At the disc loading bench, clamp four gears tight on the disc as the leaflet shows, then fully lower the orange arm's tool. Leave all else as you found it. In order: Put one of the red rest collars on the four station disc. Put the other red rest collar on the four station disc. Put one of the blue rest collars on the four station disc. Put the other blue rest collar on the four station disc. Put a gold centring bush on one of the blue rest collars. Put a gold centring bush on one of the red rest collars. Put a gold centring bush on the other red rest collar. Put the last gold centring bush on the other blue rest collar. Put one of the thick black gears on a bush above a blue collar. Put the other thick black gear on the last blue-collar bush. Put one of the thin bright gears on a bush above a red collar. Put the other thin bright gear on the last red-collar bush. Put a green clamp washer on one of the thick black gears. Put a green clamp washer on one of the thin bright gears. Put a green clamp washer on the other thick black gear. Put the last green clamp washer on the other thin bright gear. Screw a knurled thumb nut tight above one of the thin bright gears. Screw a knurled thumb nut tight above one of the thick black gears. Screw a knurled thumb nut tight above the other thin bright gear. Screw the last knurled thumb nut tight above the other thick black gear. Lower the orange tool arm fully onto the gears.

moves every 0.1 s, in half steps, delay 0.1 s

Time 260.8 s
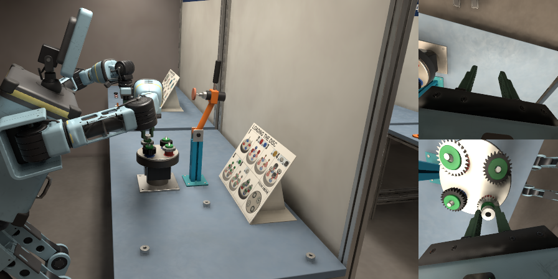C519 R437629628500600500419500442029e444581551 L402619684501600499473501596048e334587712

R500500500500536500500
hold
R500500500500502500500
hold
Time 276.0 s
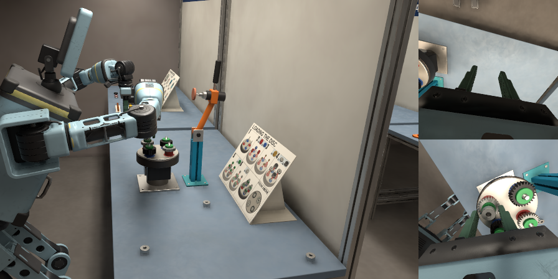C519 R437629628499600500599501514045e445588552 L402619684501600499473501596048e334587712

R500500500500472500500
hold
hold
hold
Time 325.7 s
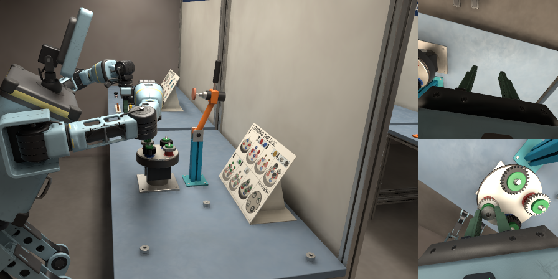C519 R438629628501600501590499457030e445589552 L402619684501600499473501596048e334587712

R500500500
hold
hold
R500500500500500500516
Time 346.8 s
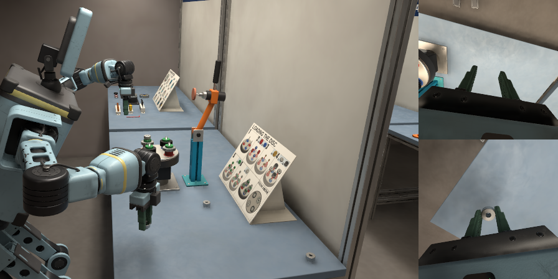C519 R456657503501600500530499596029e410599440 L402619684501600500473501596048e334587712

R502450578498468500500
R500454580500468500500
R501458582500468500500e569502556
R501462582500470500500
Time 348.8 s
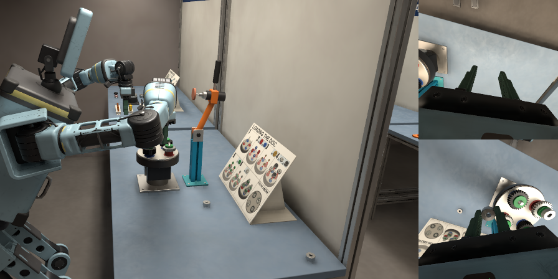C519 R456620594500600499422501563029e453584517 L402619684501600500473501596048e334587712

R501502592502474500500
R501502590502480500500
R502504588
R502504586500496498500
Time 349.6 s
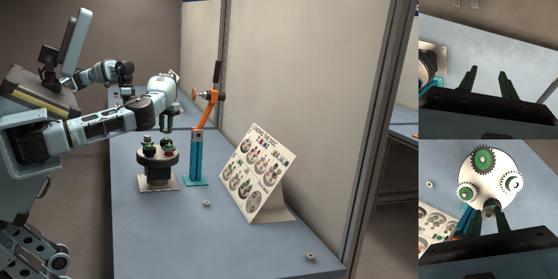C519 R457622629500600499412500547029e443583554 L402619684501600500473501596048e334587712

R500500518
hold
hold
hold
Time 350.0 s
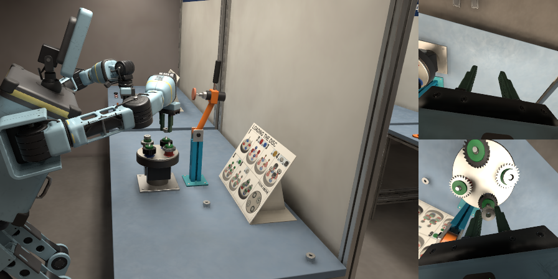C519 R457622633500600499412501548029e440582559 L402619684501600499473501596048e334587712

R500502500
R500506500
R500510500502502501500
R500512500
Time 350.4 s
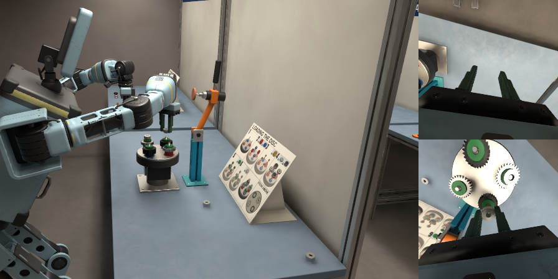C519 R457623633500600500412500548029e440583559 L402619684501600499473501596048e334587712

R500512500
R500512498
R500510498
R500506500
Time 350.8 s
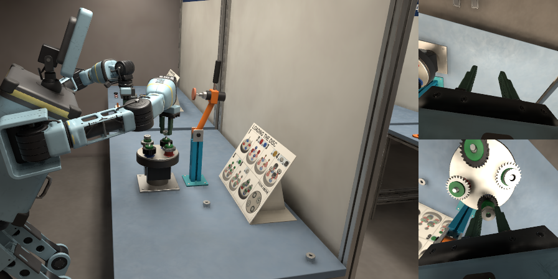C519 R457625633500600500413500548029e441584558 L402619684501600499473501596048e334587712

hold
R500500500
R500500500
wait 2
R500502500
R500504500
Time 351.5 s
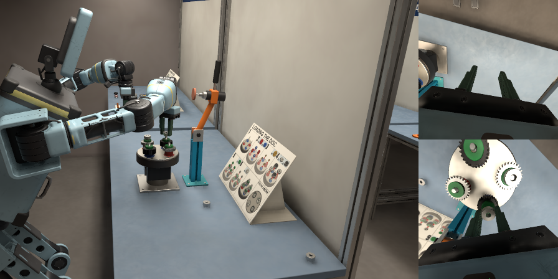C519 R457626633500600500413499549029e441585558 L402619684501600499473501596048e334587712

R502506500
R502506500
R500506500
R498504500
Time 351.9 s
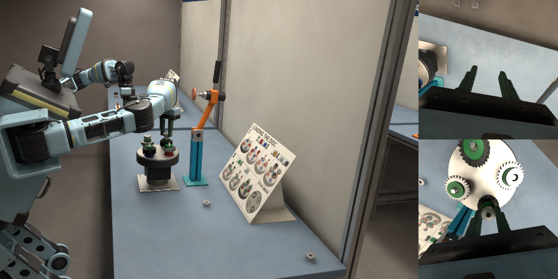C519 R457627633500600500413500549029e441586558 L402619684501600499473501596048e334587712

R500504500
R500504500
R500504500
R500506500
hold
R500504500
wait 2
R500504500500506500500
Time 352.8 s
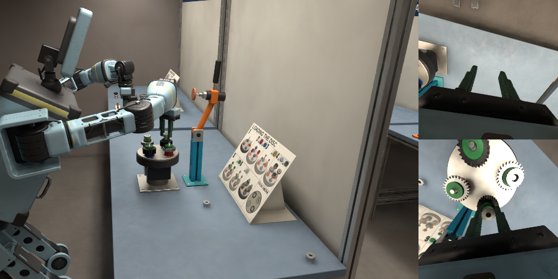C519 R457628633500600500413500549029e441586558 L402619684501600499473501596048e334587712

R500504500500520500500
R500504500500536500500
R500504500500552500500
R500504500500564500500
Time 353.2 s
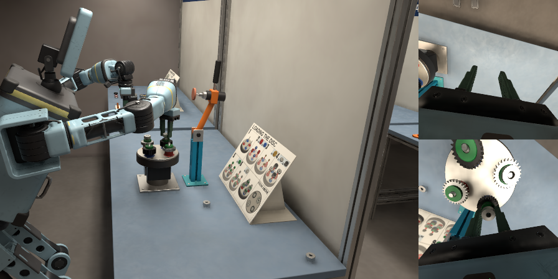C519 R457628633500600501420500560029e441586558 L402619684501600499473501596048e334587712

R500504500500572502500
R500504500500576502500
R500504500500578500500
R502504500500578500500
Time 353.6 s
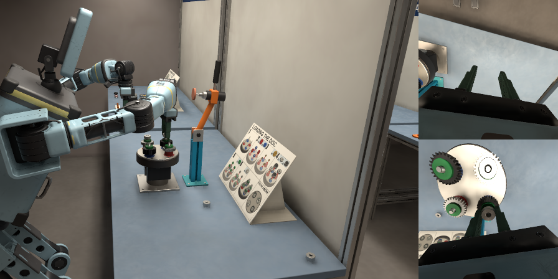C519 R457628633500600501460499592029e441586558 L402619684501600499473501596048e334587712

R502504500500576502500
R502504500500576500500
R501504498500578500500
R501504498500578500500
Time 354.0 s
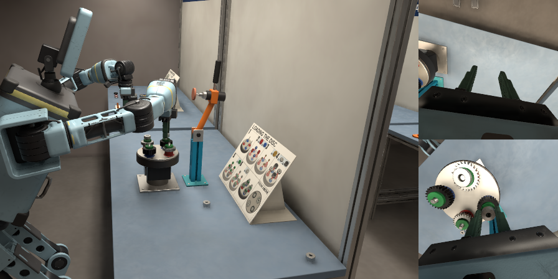C519 R457628633500600501515499599029e441585558 L402619684501600499473501596048e334587712

R501504498500576500500
R501504498500576502500
R501504498500578502500
R501504498500578500500
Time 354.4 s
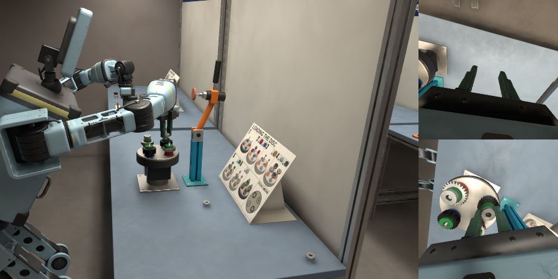C519 R457628633500600501566499575029e441585558 L402619684501600499473501596048e334587712

R501504498498578500500
R500504498498578500500
R499504496500578500500
R499504496500576502500
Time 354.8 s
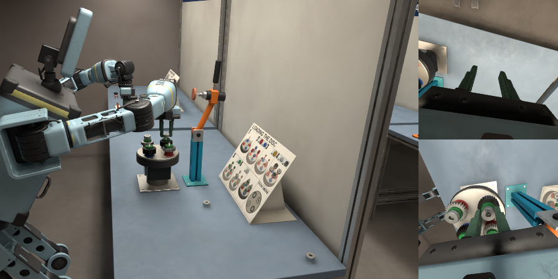C519 R457628633500600501596499527029e441585558 L402619684501600499473501596048e334587712

R499504496499576502500
R499504496499576502500
R499504496499576502500
R499504496499578502500
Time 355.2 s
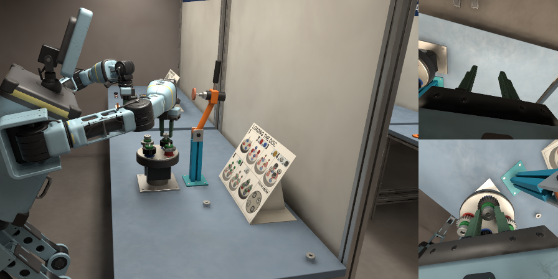C519 R457628633500600502596500472029e441585557 L402619684501600499473501596048e334587712

R499504496499578502500
R497504497499578502500
R497504497499578502500
R497504497499576502500
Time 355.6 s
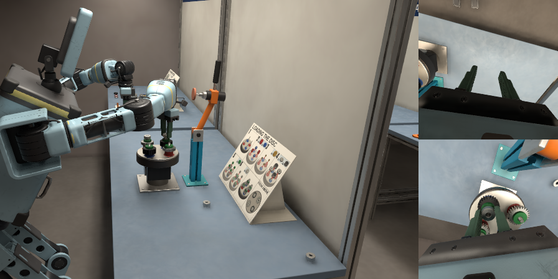C519 R457628633501600501565500424029e441584557 L402619684501600499473501596048e334587712

R498504499499576502500
R498504499499576502500
R498504499500576502500
R498504499500578502500
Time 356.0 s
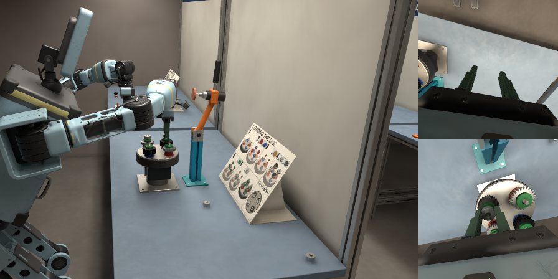C519 R457628633501600501515501401029e441584558 L402619684501600499473501596048e334587712

R498504499500578502500
R498504499500578502500
R498504499500576502500
R498504499500576502500
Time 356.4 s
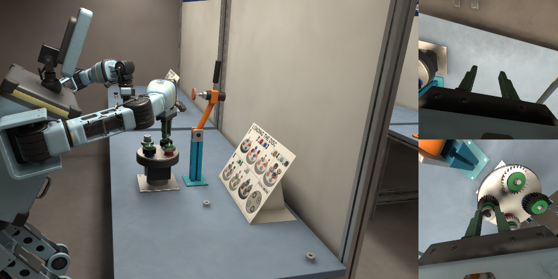C519 R457628633501600501459501409029e441583557 L402619684501600499473501596048e334587712

R498504499500578502500
R498504500500574502500
R498504500500570502500
R498504500500560502500
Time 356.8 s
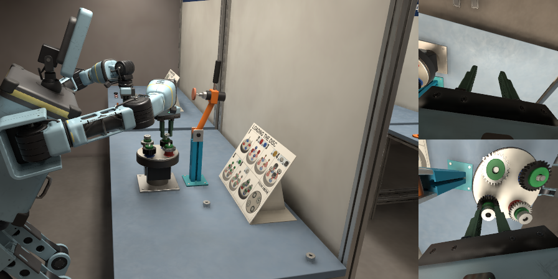C519 R457628633500600501417501445029e441582557 L402619684501600499473501596048e334587712

R498504500500546502500
R498504500500528502500
hold
R498504500500504500500
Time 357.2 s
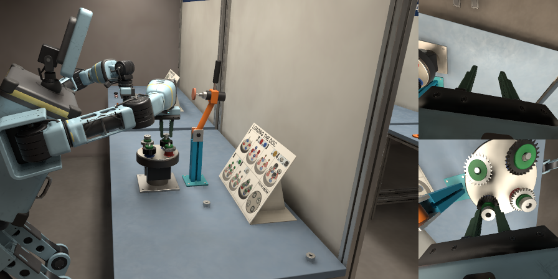C519 R457628633500600501403500476029e441582557 L402619684501600499473501596048e334587712

hold
hold
R500500500
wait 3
R500500500500500500515
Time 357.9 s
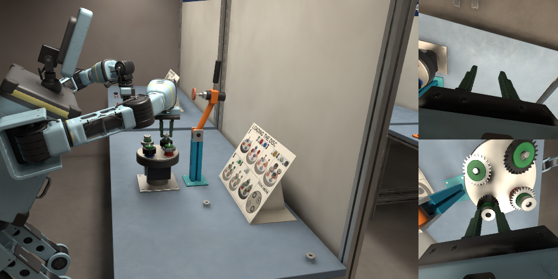C519 R457628633500600501403500478029e441582557 L402619684501600499473501596048e334587712

R500500500500500500509
hold
hold
R500502500500492500500
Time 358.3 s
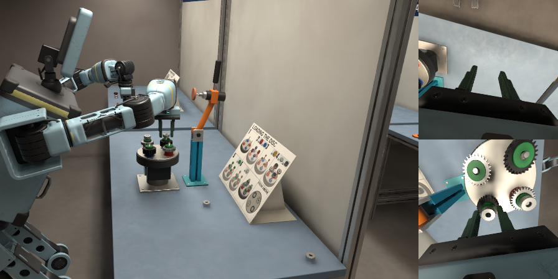C519 R457628633500600501403500478038e441582557 L402619684501600499473501596048e334587712

R500504500500474500500
R498504500500454500500
R500502500500430500500
R500500500500412500500
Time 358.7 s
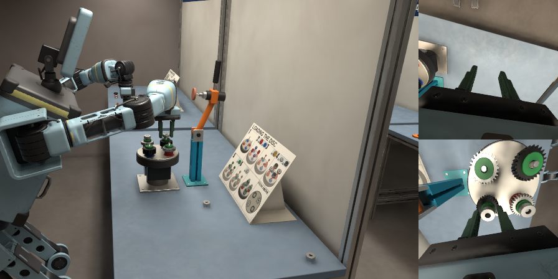C519 R457629633500600501411500454038e441583557 L402619684501600499473501596048e334587712

R500500500500400498500
R500500500500394498500
R500500500500390500500
R500500500500390500500
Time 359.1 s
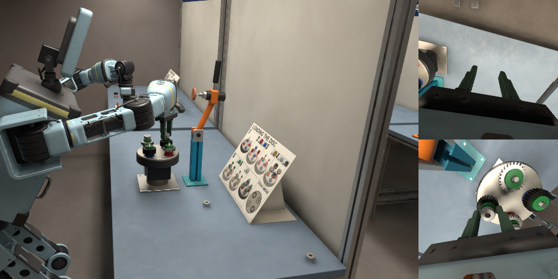C519 R457629633500600501467501406038e441584557 L402619684501600499473501596048e334587712

R500500500500392498500
R498500500500390498500
R498500500500390500500
R500500500500390500500
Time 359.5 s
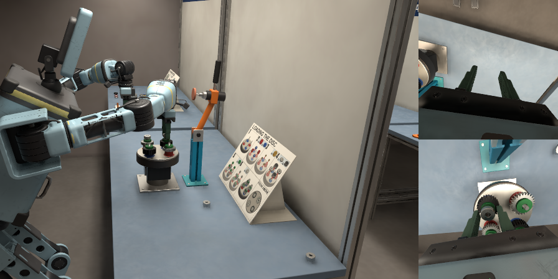C519 R457629633500600500546500411038e441584558 L402619684501600499473501596048e334587712

R502500500502390500500
R500500500502392500500
R500500500500390498500
R500500500500390498500
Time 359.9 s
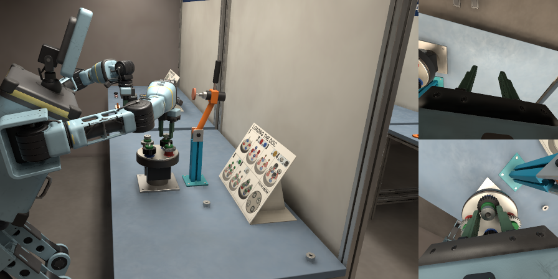C519 R457629632500600501596500473038e442585557 L402619684501600499473501596048e334587712

R500500500500390500500
R500500500500390500500
R500500500500392500500
R500502500500392500500
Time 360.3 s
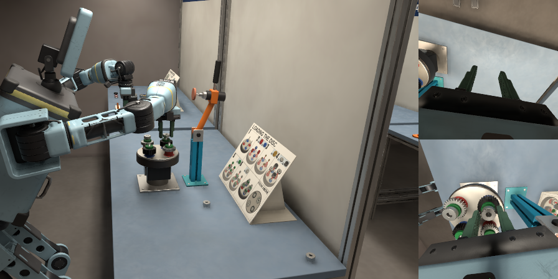C519 R457629633500600501585500552038e442586558 L402619684501600499473501596048e334587712

R500502500500390500500
R500500500502390500500
R500500500502392500500
R502500500500392498500
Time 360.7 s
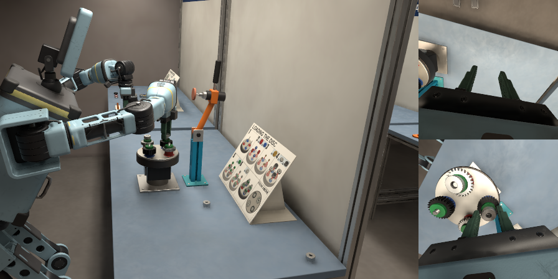C519 R457629633500600501521499598038e442587558 L402619684501600499473501596048e334587712

R500500500500390498500
R500500500500394500500
R500500500500400500500
R500500500500412498500
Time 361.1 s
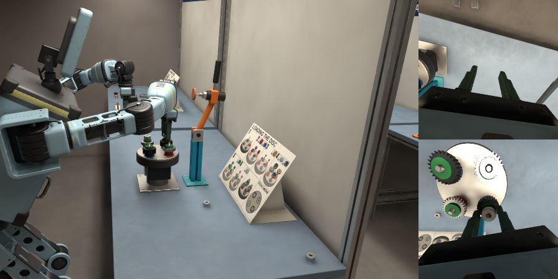C519 R457629633499600501445499583038e442587558 L402619684501600499473501596048e334587712

R500500500500430498500
R500500500500450500500
R500500500500462500500
R500500500500472500500
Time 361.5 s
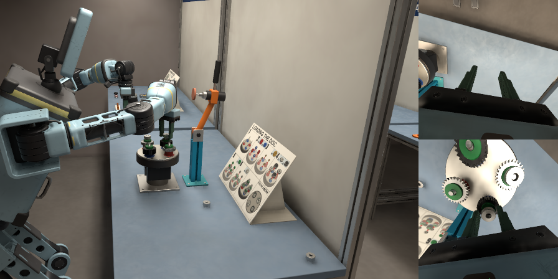C519 R457629633500600501412499548038e442587558 L402619684501600499473501596048e334587712

R500498500500484500500
hold
hold
R500500500500502500462
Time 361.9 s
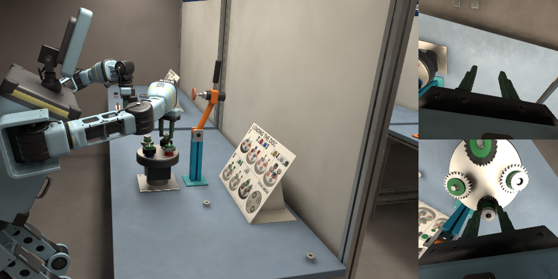C519 R457629633500600501408499539038e442587558 L402619684501600499473501596048e334587712

hold
hold
hold
R500500500500506500500
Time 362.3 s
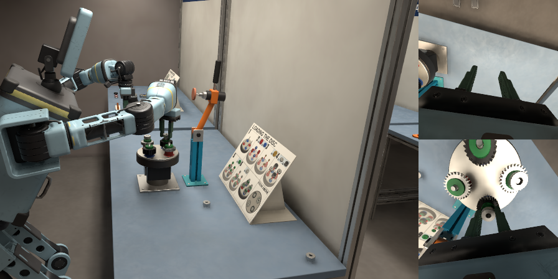C519 R457629633500600501408499539029e442587558 L402619684501600499473501596048e334587712

R500502500500524500500
R500502502500544500500
R500502502500566500500
R500502502500584500500
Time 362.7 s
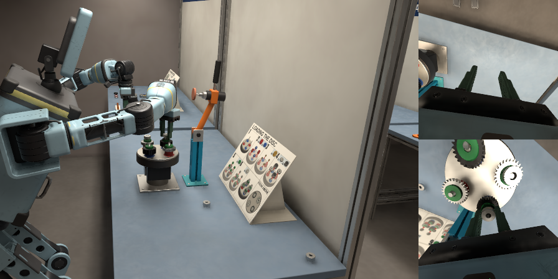C519 R457629633500600501420499560029e442587558 L402619684501600499473501596048e334587712

R500500500500596500500
R500500500500602500500
R500500500500604502500
R500500500500604502500
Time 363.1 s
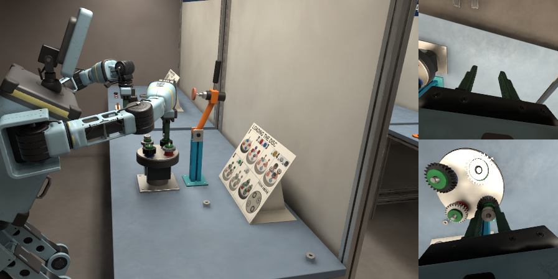C519 R457629633500600501479499598029e442587558 L402619684501600499473501596048e334587712

R502500500500604502500
R501500498500604502500
R501500498500604500500
R501500498500604500500
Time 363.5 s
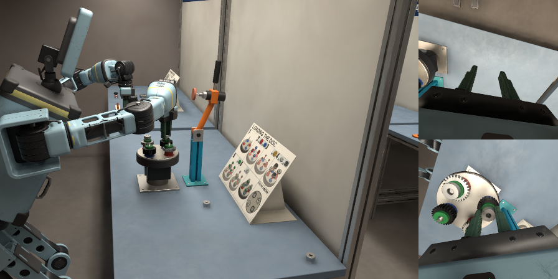C519 R457629633500600501554499584029e442587558 L402619684501600499473501596048e334587712

R501500498500604502500
R501500498500606502500
R499500496499604502500
R499500496499604502500
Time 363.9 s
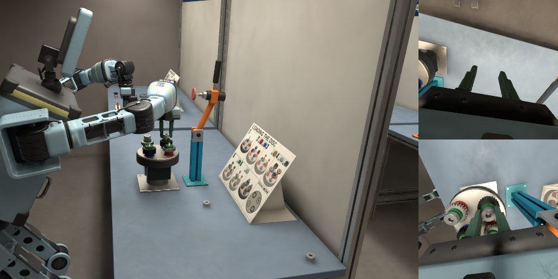C519 R457629633500600501597499522029e442586558 L402619684501600499473501596048e334587712

R499500496499604502500
R499500496499604502500
R499500496499604502500
R497500497500604502500e501490498
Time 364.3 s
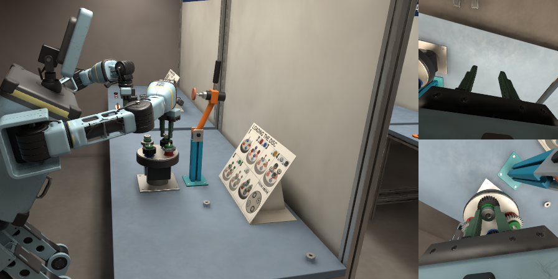C519 R457629633501600501585500448029e442586558 L402619684501600499473501596048e334587712

R497500497500606502500
R497498497501604504500
R497498497501604504500
R498500499500604502500
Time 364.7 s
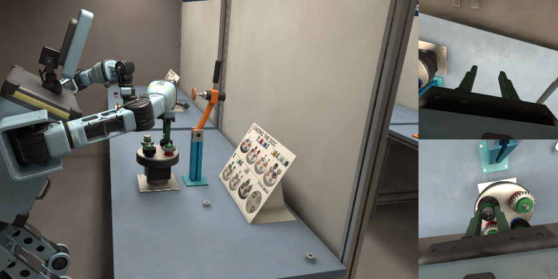C519 R457629633500600501524501403029e441584557 L402619684501600499473501596048e334588712

R498500499500604502500
R498498499500604502500
R498498499500604502500
R498498500500602502500
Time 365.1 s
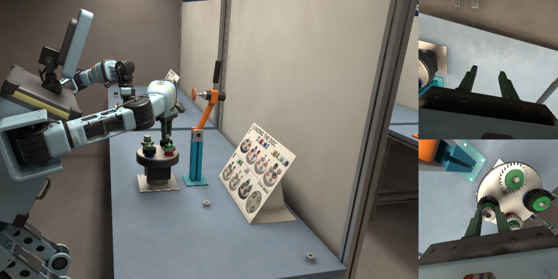C519 R457629633500600501449501414029e441584557 L402619684501600499473501596048e334588712

R498498500500596502500
R498498500500584502500
R498498500500564502500
R498498500500544502500
